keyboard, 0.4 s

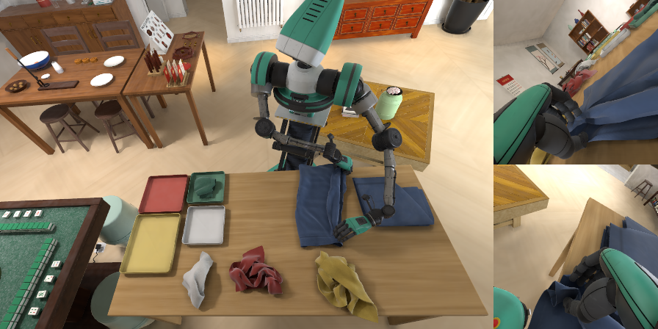R 407 1076 778, -3 98 18, 99 5 -10, 27, tips 15 26 124, 21 67 125, 4 68 125, -13 68 121, -28 70 109. L 317 1077 409, -53 81 -25, 80 57 17, 26, tips 15 -27 124, 21 -67 125, 4 -68 125, -13 -68 122, -27 -70 109. Base. Camera 1108, -7 79 61, 100 9 0

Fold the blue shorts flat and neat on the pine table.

R> r10 l2 x1 L> d21 f3 s1 l1 x6 thumb 0 0 1 index 0 0 1 middle 0 0 1 little 0 -1 0
